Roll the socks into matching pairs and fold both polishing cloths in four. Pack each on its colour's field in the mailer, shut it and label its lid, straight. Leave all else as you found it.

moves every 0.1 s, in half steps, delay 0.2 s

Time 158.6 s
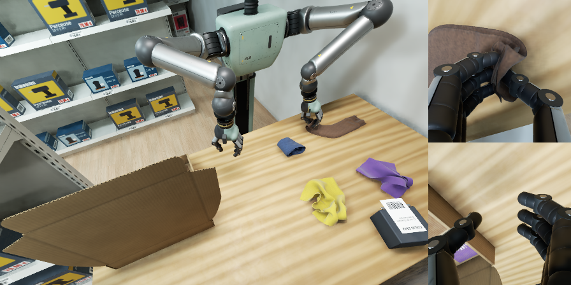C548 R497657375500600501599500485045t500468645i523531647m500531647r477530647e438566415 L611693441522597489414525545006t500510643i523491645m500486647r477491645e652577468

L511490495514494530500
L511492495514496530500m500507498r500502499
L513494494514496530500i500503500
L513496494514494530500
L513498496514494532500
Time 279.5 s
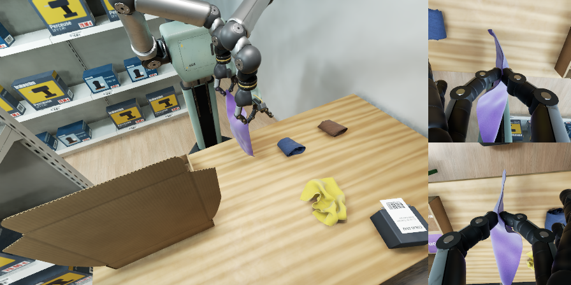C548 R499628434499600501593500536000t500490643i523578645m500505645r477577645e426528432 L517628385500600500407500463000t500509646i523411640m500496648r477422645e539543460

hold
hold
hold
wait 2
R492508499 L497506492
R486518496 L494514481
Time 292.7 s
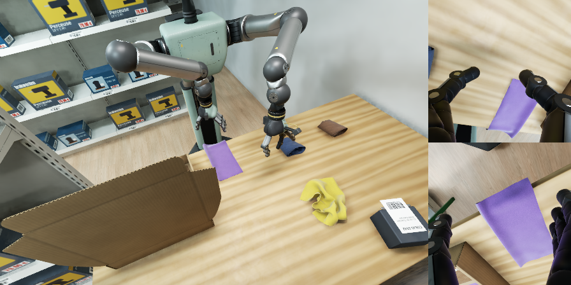C548 R474675429500600501600500494126t500426646i523575646m500573647r477574646e418563404 L542658371498597476424483437049t500534645i523397629m500467647r477397629e567572458

R495500505498486500500t500501499m500498500r500498500
R497500506498482498500t500500499i500499500m500499500r500499500
R497500504496480497500t500502501i500498501m500498501r500498501
R497500504496480497500t500500499i500499500m500499500r500499500
R497500504498478500500t500504500i500496500m500496500r500495500
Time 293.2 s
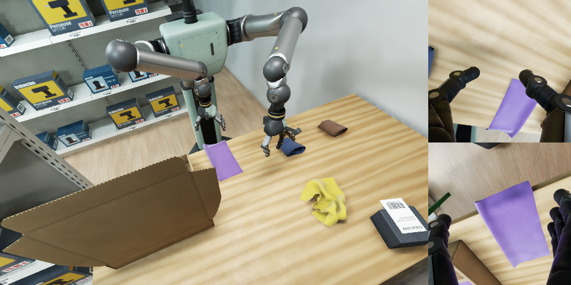C548 R474675430501600499600499507126t500427645i523572647m500571647r477572647e418562404 L542658371498597476424483437049t500534645i523397629m500467647r477397629e567572458

R497500504498478500500t500503499r500496499
R496500503496478497500t500503499i500497499m500497499r500496499
R496500503496476497500t500503499i500497499m500496499r500496499e500494502
R497502504498474498500t500503500i500496500m500496500r500495500
R497502504496474497500t500504500i500495500m500495500r500494500
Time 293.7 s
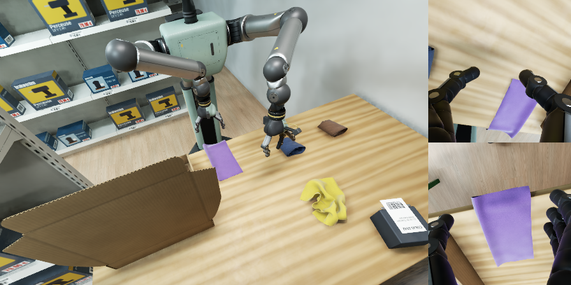C548 R473676430503600497596498528117t500431645i523567647m500566647r477566646e418562404 L542658371498597476424483437049t500534645i523397629m500467647r477397629e567572458

R497504506496474499500t500505500i500495500m500495500r500494500
R497502504496472499500t500503500i500495500m500495500r500495500
R497504504496472497500t500504500i500495500m500495500r500494500
R497504504496470497500t500507500i500495500m500495500r500495500
R496504503498470498500t500510500i500495500m500495500r500494500
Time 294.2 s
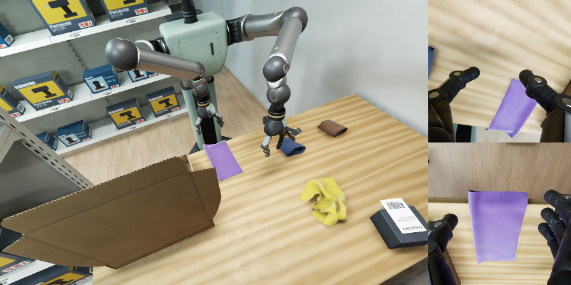C548 R473677431505600495587498549106t500436645i523560647m500559647r477558646e418562404 L542658371498597476424483437049t500534645i523397629m500467647r477397629e567572457

R496504503498470498500t500509500i500495500m500495500r500495500e496500501
R497506504496470497500t500508500i500495500m500495500r500494500
R499504504496470497500t500507500i500495500m500495500r500495500
R499504504496470499500t500507500i500495500m500495500r500494500
R500506502496470497500t500506500i500495500m500495500r500495500
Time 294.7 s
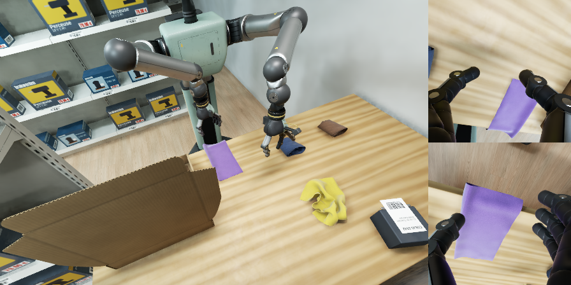C548 R472679431509599494567498574087t500448645i523552647m500552647r477550646e417562404 L542658371498597476424483437049t500534645i523397629m500467647r477397629e567572457

R498506502496470497500t500507500i500495500m500495500r500494500
R498506502492472499500t500500499i500495500m500495500
R499506504490472503500t500500499i500495500m500495500r500496500
R501506504485472504500t500501500i500495500m500495500
R502508502483474506500i500495500m500496500r500498500
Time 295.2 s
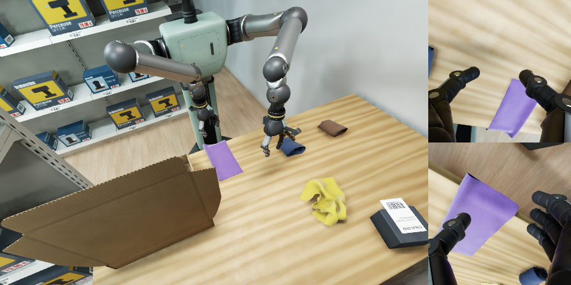C548 R472680431511599492547502588075t500453645i523546647m500545646r477543646e416563403 L542658371498597476424483437049t500534645i523397629m500467647r477397629e567572457

R500508502483474506500t500504500m500497500e545494512
R500508502483474504500t500504500i500497500m500497500r500498500e543494512
R500508500483476504500t500505500i500498500
R500508500483476506500t500502500r500498500
R500510500483476506500t500506500i500496500m500496500r500496500
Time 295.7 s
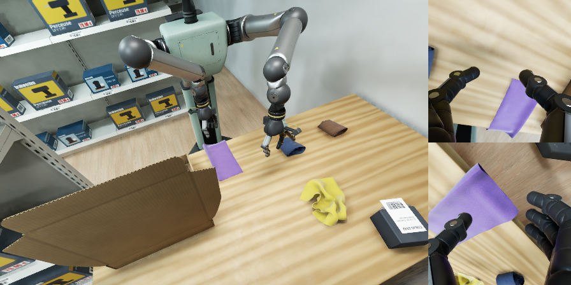C548 R473683431510597478521519596066t500456645i523540647m500540646r477540646e431562406 L542658371498597476424483437049t500534645i523397629m500467647r477397629e567572458

R500512500483476506500t500503500i500497500m500498500r500497500
R500512500485476506500t500502500i500499500m500499500r500499500
R502512500485476504500t500506500i500497500m500497500r500497500
R500514498483476504500t500501500i500499500m500499500r500499500
R498516500485478504500t500505500i500497500m500497500r500498500
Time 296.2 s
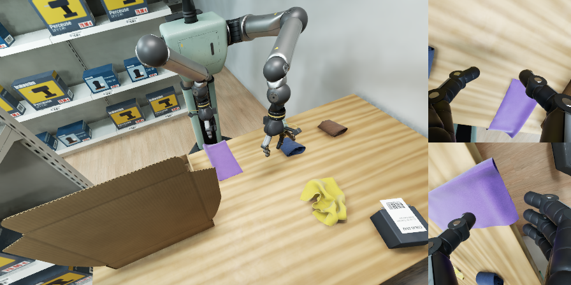C548 R473686430511594468499532595060t500460645i523538647m500538647r477538646e441564409 L542658371498597476424483437049t500534645i523397629m500467647r477397629e567572457

R498516500485478504500t500501500i500499500m500499500
R500516500485480504500i500498500m500498500r500498500
R500518500485480504500t500503500e531534506
R500518500488480502500t500501500e518546498
R496520499486484502500t500503500i500499500m500499500r500499500e529546506
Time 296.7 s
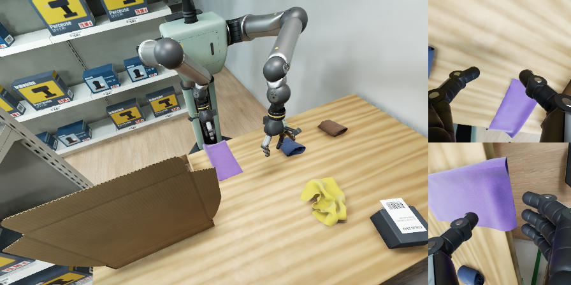C548 R473691429515589458478545587055t500463645i523535647m500535647r477536646e453569413 L542658371498597476424483437049t500534645i523397629m500467647r477397629e567572457

R496524497484490500500t500501500i500498500m500498500r500498500 L498498502
R500530500482496496500t500503500r500499500
R500536502483498494500t500501500r500498500
R500536502483500494500
R500532498485500494500t500499500e540568533
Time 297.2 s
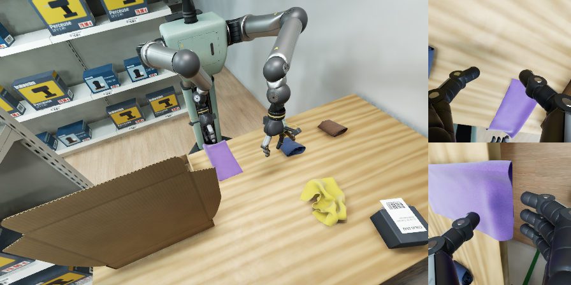C548 R473698428520583447470556577050t500466645i523534647m500534647r477534646e465582418 L542658371498597476424483437049t500534645i523397629m500467647r477397629e567572458

R498518498
R496506499
hold
hold
hold
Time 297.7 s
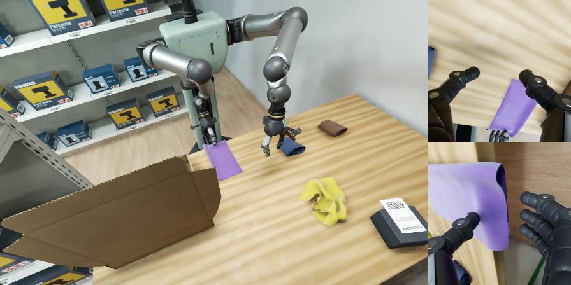C548 R474703427523577441472563572050t500465645i523533647m500533647r477533646e474594425 L542658371498597476424483437049t500534645i523397629m500467647r477397629e567572457

hold
R501500494498500498500
R506500483
R507500477
R507498477t500501500i500499500m500499500r500499500
R504498482t500504499i500498500m500498500
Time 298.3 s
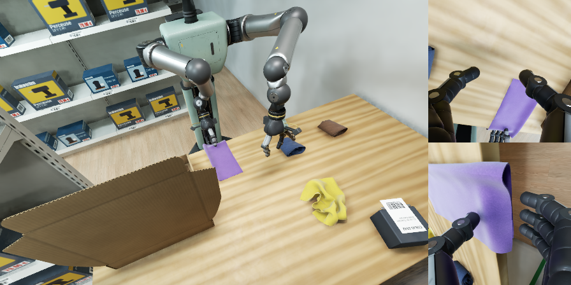C548 R475704424523577440472564571050t500465645i523533647m500533647r477533646e471593423 L542658371498597476424483437049t500534645i523397629m500467647r477397629e567572457

R503498490t500502500
R500496500t500504500i500496500m500496500r500496500
R497492504t500502500i500498500m500499500r500498500
R497490508t500506499i500497500m500497500r500497500
R497490510t500502500i500498500
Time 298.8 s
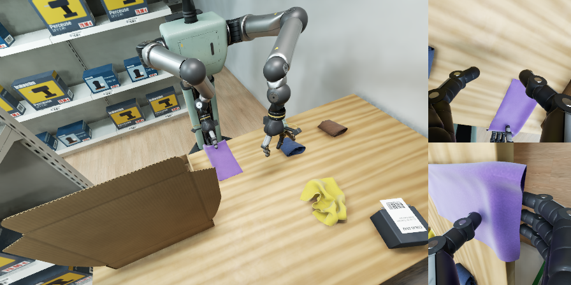C548 R476703421523577440472564571045t500468645i523531647m500531647r477531646e469591420 L542658371498597476424483437049t500534645i523397629m500467647r477397629e567572458

R495490509t500505500i500495500m500494500r500495500
R495490509t500505500i500493500m500494500r500492500
R497492508t500508500i500491500m500491500r500489500
R495492507t500510500i500489500m500490500r500488500
R495492507t500505500i500496500m500495500r500496500
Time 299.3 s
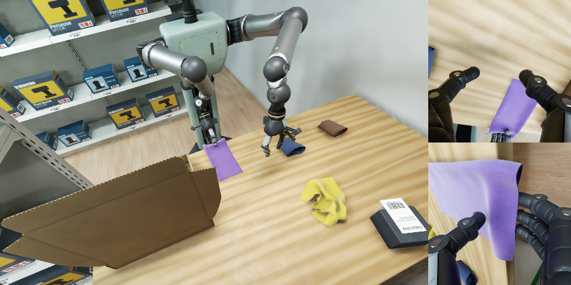C548 R476701423523577440472564572032t500475645i523524647m500524647r477523647e470590422 L542658371498597476424483437049t500534645i523397629m500467647r477397629e567572457

R497494508t500504499i500497499m500497499r500499499
R497496508t500508498i500495499m500495499r500496499
R495496505t500510496i500494498m500494498r500494498
Rt500509497
Rt500498502i500500501m500500501r500500501
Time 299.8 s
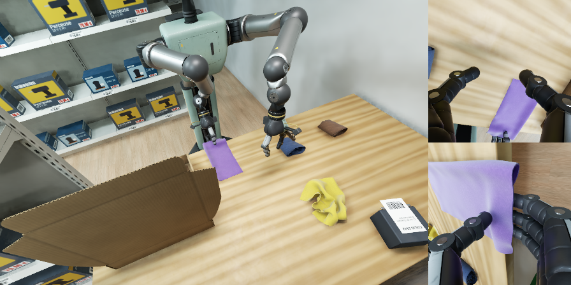C548 R475699424523577440472564572016t500483644i523516646m500517646r477517646e471590423 L542658371498597476424483437049t500534645i523397629m500467647r477397629e567572457

Rt500498503i500498501m500498501r500499501
Rt500499503
Rt500502501i500496500m500496500r500497500
Rt500504500i500496500m500496500r500496500
Rt500504500i500496500m500496500
